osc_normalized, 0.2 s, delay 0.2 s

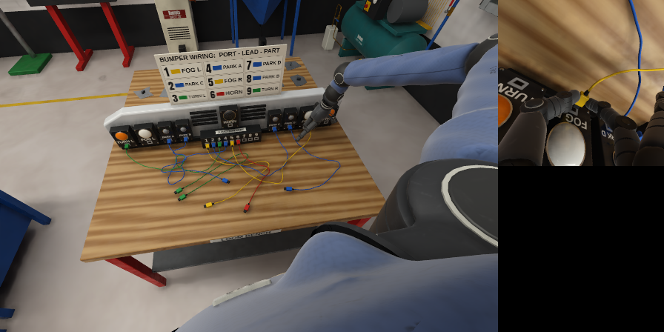R 702 -775 937, 24 0 -97, -14 99 -4, 63, tips 0 -13 175, 15 126 155, -15 19 178. Base. Head -30 53. Camera 120 -49 1752, 52 -30 -80, -51 -86 0

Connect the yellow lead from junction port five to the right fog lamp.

[0.001, -0.003, 0.004, 0.000, 0.000, 0.000, 0.37, 0.000, 0.000, 0.000, 0.000, 0.000, 0.000, 0.000, 0.000, 0.000, 0.000, 0.000, 0.000, 0.000, 0.000]
